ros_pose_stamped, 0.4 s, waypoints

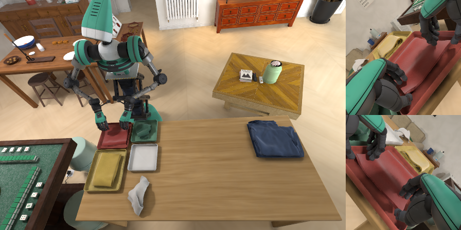R 474 -78 33, 19 8 -98, 90 37 21, 30, tips 15 24 124, 21 69 125, 4 70 125, -12 70 121, -28 72 109. L 471 74 33, 19 -8 -98, -91 36 -21, 30, tips 15 -24 124, 21 -69 125, 4 -69 125, -12 -70 121, -27 -72 109. Base. Camera 1215 570 1108, -61 -8 -79, -2 100 -9
right_pose: {position: {x: 0.4736, y: -0.0784, z: 0.0332}, orientation: {x: 0.553, y: 0.827, z: 0.086, w: 0.058}}
right_gripper: {position: 0.0302}
right_thumb: {thumb_x: 0.0150, thumb_y: 0.0243, thumb_z: 0.1242}
right_index: {index_x: 0.0211, index_y: 0.0693, index_z: 0.1252}
right_middle: {middle_x: 0.0039, middle_y: 0.0697, middle_z: 0.1253}
right_ring: {ring_x: -0.0122, ring_y: 0.0701, ring_z: 0.1212}
right_little: {little_x: -0.0277, little_y: 0.0721, little_z: 0.1094}
left_pose: {position: {x: 0.4712, y: 0.0741, z: 0.0335}, orientation: {x: -0.560, y: 0.822, z: -0.087, w: 0.058}}
left_gripper: {position: 0.0299}
left_thumb: {thumb_x: 0.0152, thumb_y: -0.0243, thumb_z: 0.1240}
left_index: {index_x: 0.0209, index_y: -0.0694, index_z: 0.1253}
left_middle: {middle_x: 0.0038, middle_y: -0.0690, middle_z: 0.1249}
left_ring: {ring_x: -0.0124, ring_y: -0.0698, ring_z: 0.1214}
left_little: {little_x: -0.0274, little_y: -0.0716, little_z: 0.1089}
base: {forward: 0.0000, left: 0.0000, turn_left: 0.000}

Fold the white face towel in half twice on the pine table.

right_pose: {position: {x: 0.4789, y: -0.0851, z: 0.1169}, orientation: {x: 0.574, y: 0.812, z: 0.086, w: 0.061}}
right_gripper: {position: 0.0304}
right_thumb: {thumb_x: 0.0150, thumb_y: 0.0244, thumb_z: 0.1242}
right_index: {index_x: 0.0211, index_y: 0.0695, index_z: 0.1249}
right_middle: {middle_x: 0.0038, middle_y: 0.0702, middle_z: 0.1248}
right_little: {little_x: -0.0272, little_y: 0.0714, little_z: 0.1097}
left_pose: {position: {x: 0.4762, y: 0.0815, z: 0.1167}, orientation: {x: -0.583, y: 0.806, z: -0.086, w: 0.061}}
left_gripper: {position: 0.0297}
left_thumb: {thumb_x: 0.0152, thumb_y: -0.0245, thumb_z: 0.1240}
left_index: {index_x: 0.0211, index_y: -0.0701, index_z: 0.1244}
left_middle: {middle_x: 0.0038, middle_y: -0.0689, middle_z: 0.1249}
left_little: {little_x: -0.0281, little_y: -0.0719, little_z: 0.1096}
base: {forward: 0.0000, left: -0.0001, turn_left: 0.000}
